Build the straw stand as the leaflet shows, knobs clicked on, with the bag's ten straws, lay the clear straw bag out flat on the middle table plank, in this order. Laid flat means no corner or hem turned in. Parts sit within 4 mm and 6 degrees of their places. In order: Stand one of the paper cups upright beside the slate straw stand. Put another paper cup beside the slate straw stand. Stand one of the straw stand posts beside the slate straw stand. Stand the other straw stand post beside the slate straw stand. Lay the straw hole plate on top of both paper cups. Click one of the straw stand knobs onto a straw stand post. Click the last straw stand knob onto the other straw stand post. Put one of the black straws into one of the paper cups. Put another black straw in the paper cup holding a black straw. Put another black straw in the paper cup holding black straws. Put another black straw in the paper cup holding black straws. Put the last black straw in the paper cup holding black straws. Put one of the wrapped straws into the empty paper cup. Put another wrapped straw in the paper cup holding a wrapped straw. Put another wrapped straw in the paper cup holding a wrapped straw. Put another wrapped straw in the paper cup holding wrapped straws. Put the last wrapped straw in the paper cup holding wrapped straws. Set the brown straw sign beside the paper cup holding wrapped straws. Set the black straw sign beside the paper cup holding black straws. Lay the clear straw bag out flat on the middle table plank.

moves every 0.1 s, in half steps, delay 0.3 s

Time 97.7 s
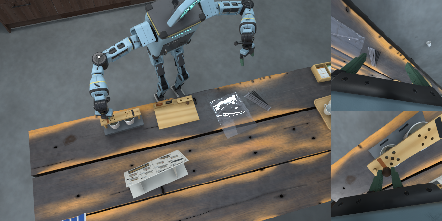C566 R393940435500600500599500489023e390879512 L652935547523594475572501569110e651892637

R497508500
R500506500
hold
hold
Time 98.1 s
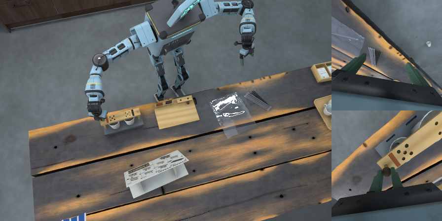C566 R385942434500600500599500484023e391880511 L652935547523594475572500569110e651892637

hold
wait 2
R498508501
R500514503
R500518503
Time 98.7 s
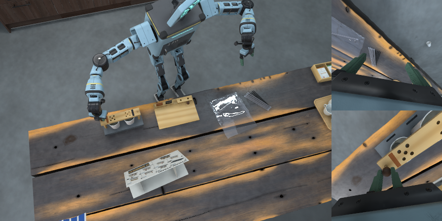C566 R385943434500600500599500484023e391880511 L653935547523594475572500569110e651892637

R500516503
R501514502
R500512500
hold
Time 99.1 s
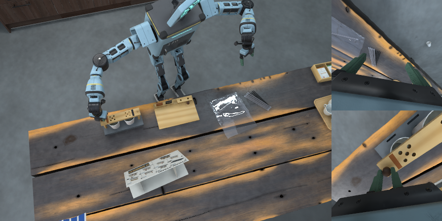C566 R385946435500600500599500484023e391880511 L652935547523594475572500569110e651892637

R500506500
hold
hold
hold
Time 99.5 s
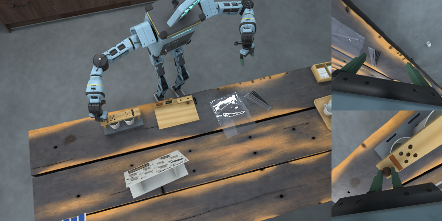C566 R385948435500600500599500484023e391881511 L653935547523594475572500569110e651892637

R498506501
R498510501
R500512500
R502510499
R500510500
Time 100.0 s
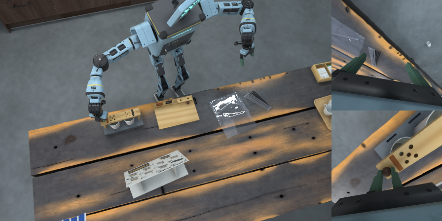C566 R385949435500600500599500484023e391881511 L653935547523594475572500569110e651892637

hold
hold
R500504500
R500500500
R500498500
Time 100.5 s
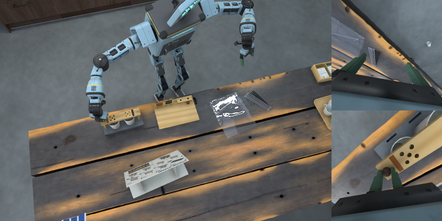C566 R385950435500600500599500484023e391881511 L653935547523594475572501569110e651892637

R500496500
hold
hold
hold
hold
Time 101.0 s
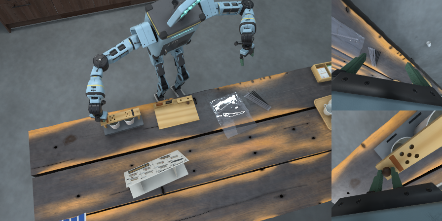C566 R385950435500600500599500484023e391881511 L652935547523594475572500569110e651892637

hold
R502502499
R500504500500500500514
R500504500500500500513
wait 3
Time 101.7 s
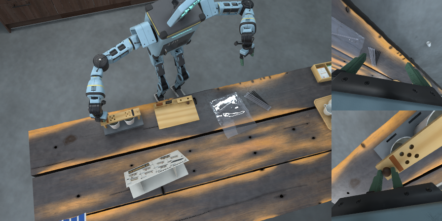C566 R385950435500600500599500484031e391881511 L653935547523594475572500569110e651892637

hold
R500480500
R504460502500498500505
R527452510500496500500
R554458518500494500500
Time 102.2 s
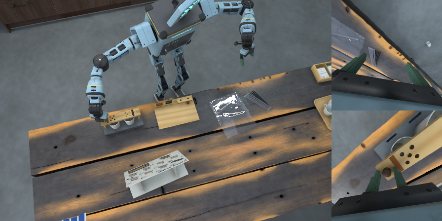C566 R385950435500600500599500484036e391881511 L653935547523594475572500569110e651892637

R580476526500492500497
R598492531502492499500
R608500534502492499500
R607502532500494500500
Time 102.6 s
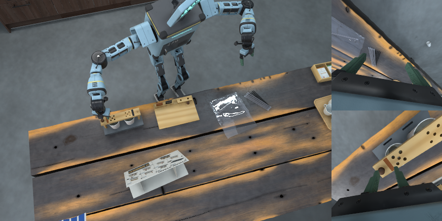C566 R393941437500600499599500487041e389878514 L652935547523594475572500569110e651892637

R608502534500494500500
R608500534502492499500
R608500534502492499500
R607500532502494499500
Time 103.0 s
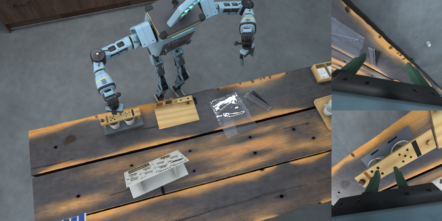C566 R413940444499600499600501492038e388875516 L653935547523594475572500569110e651892637

R605502533502494499500
R607502532500492500500
R608504534500492500500e530526459
R605506533502492499500e537528456
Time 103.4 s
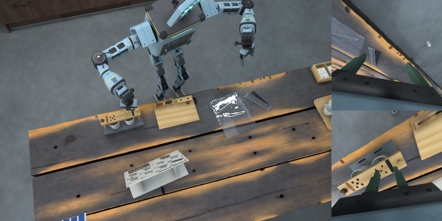C566 R436940451499600500600501497038e390878513 L653935547523594475572500569110e651892637

R613510534500492497500e547532449
R612520536500492500500e554542449
R602530533500494500500e559546452
R598536531500494500500e563546455
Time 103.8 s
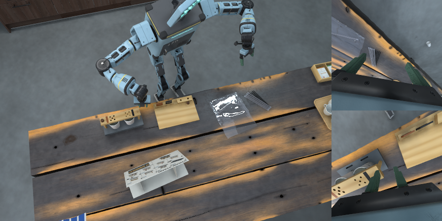C566 R461941459500600500600500504038e396885504 L652934547524594475572500569110e651893637

R597544532500492500500e569546458
R598544531500492500500
R599542528499492498500
R598548531500492500500
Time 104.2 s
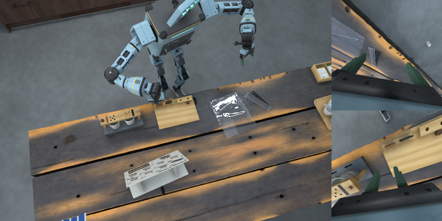C566 R483948466499600500600501508038e409894494 L652935547523594475572500569110e651892637

R597548532500494500500
R595546530500494500500
R597546529499492498500e588536486
R597544529499492498500e589532490
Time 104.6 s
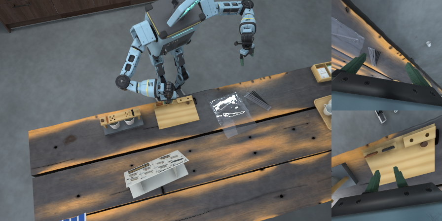C566 R505957473499600500599501514038e426905486 L652935547523594475572500569110e651892637

R595544530499492498500e590532499
R593544530500494500500e590530505
R576536524500494500500
R558528520
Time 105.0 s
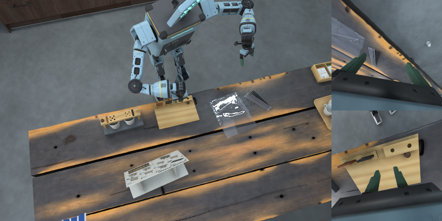C566 R526967479499600500598501519038e446913483 L652935547523594475572500569110e651893637

R538516512500498497500
R522510506
R508504501499498498500
R504502502
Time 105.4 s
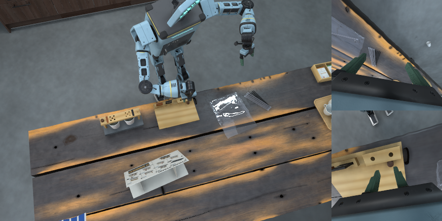C566 R541975484499600500597501523038e463919485 L653935547523594475572500569110e651892637

hold
hold
hold
R500516497
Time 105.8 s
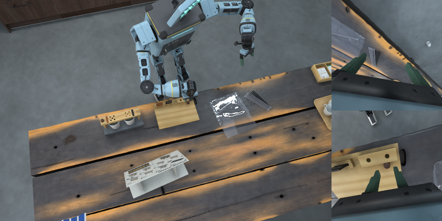C566 R543975485500600500597500524038e465920486 L652935547523594475572500569110e651892637

R502532496
R502540499
R502538499500502500500
R500528500
R500516500
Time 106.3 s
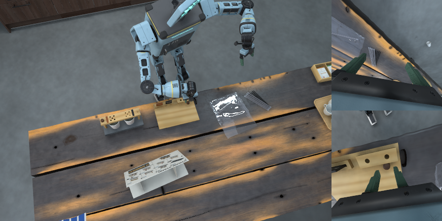C566 R543979485500600500597500524038e466921486 L652935547523594475572500569110e651892637

R500510500
R500506500
hold
hold
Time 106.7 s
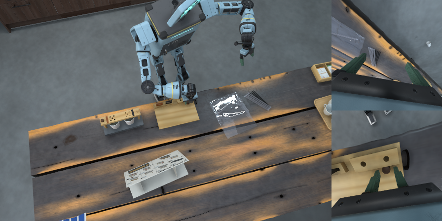C566 R543985484500600500597500523038e466923488 L653935547523594475572500569110e651892637

R500506500
R500512500500500500475
hold
hold
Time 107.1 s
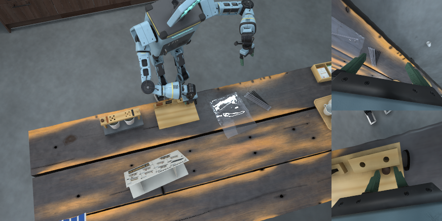C566 R543986484500600500597500523038e466924488 L653935547523594475572500569110e651892637

hold
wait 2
R500482500
R500462500
R499440498500502500500e496472483
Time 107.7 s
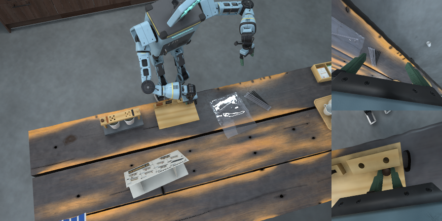C566 R543987484500600500597500523023e466924488 L653935547523594475572500569110e651892637

R493428497500504500500
R470430489500506500500
R443446482501508502500
R421452473501508502500
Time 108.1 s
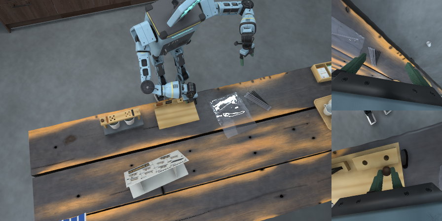C566 R543980484500600500597500522023e466921487 L653935547523594475572500569110e651892637

R412454470501508502500
R408454468500510500500
R406454469500510500500e410460501
R406454469501510502500
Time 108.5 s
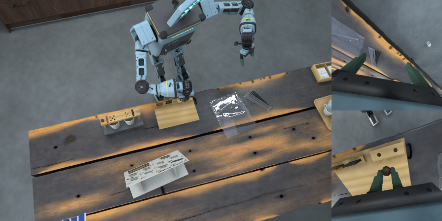C566 R533967481500600500599500517023e455915483 L653935547523594475572501569110e651892637

R408454468501510502500
R408454468501510502500
R406454469500510500500
R406454469500510500500
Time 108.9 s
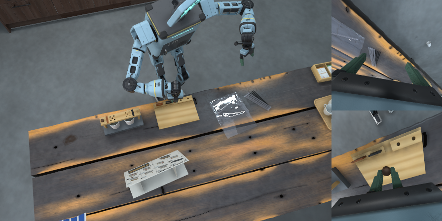C566 R515958475500600499599500511023e436908484 L653935547523594475572501569110e651892637

R405454467500508500500
R404460465501508502500
R402468467501510502500
R400480466500510500500
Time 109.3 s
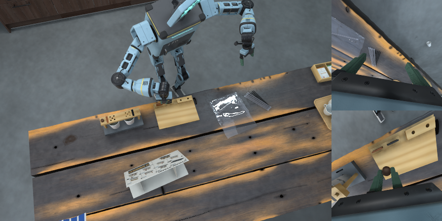C566 R492947467500600499600500503023e418899489 L653935547523594475572501569110e651892637

R398488465500510500500
R398498465500510500500
R404504465500510500500
R419508472500508500500
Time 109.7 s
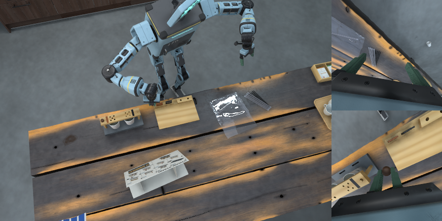C566 R471940459500600500600500496023e404891497 L653935547523594475572501569110e651892637

R442512480498506501500
R467516489
R487516495
R497510500
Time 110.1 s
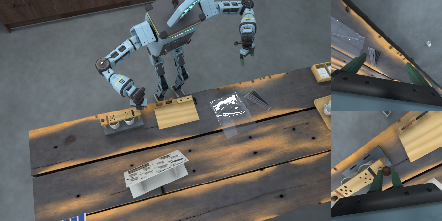C566 R451940452500600500599500489023e395884506 L652935547523594475572501569110e651892637

R500504500
R500502500
hold
hold
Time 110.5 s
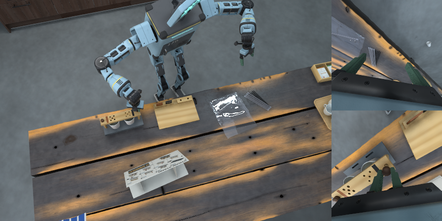C566 R446943451500600499599500488023e394883507 L653935547523594475572500569110e651892637

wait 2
R501506502
R501512504
R501516504
R500514503
R501512502
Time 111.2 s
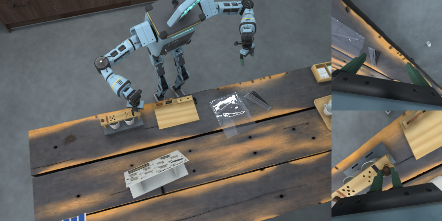C566 R447944451500600499599500488023e394883507 L653935547523594475572500569110e651892637

R500510500
R500506500
R500504500
hold
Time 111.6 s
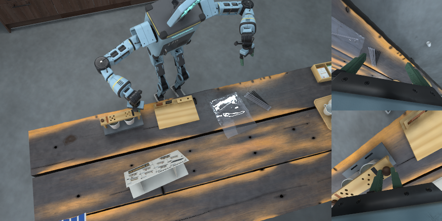C566 R447947451500600499599500488023e394884508 L652935547523594475572500569110e651892637

hold
hold
R500504500
R500510500
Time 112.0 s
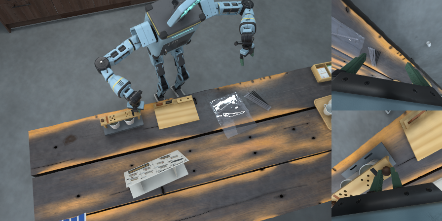C566 R447948451500600499599500488023e394884507 L653935547523594475572500569110e651892637

R500512500
R500510500
R500508500
hold
hold
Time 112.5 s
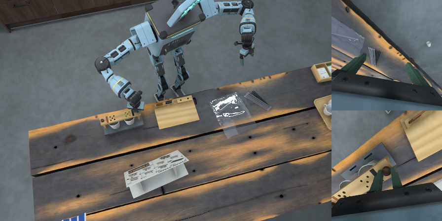C566 R447949451500600499599500488023e394884507 L653935547523594475572500569110e651892637

R500508500
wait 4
R501504502
R501500502
R500496500
hold
R500496500
